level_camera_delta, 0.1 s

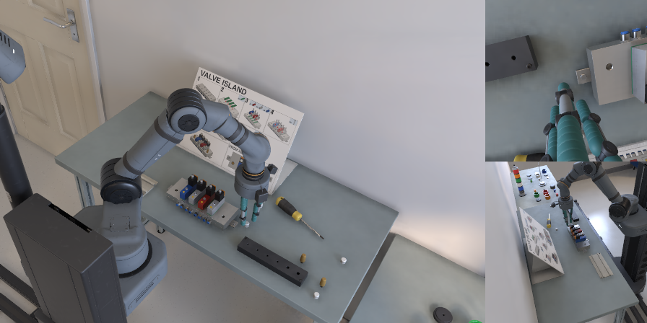R 103 1185 975, 0 100 0, -100 0 6, 28. Base. Camera 2087, 5 69 72, 100 -7 0

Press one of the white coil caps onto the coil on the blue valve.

R500502500500500500500 B500500500
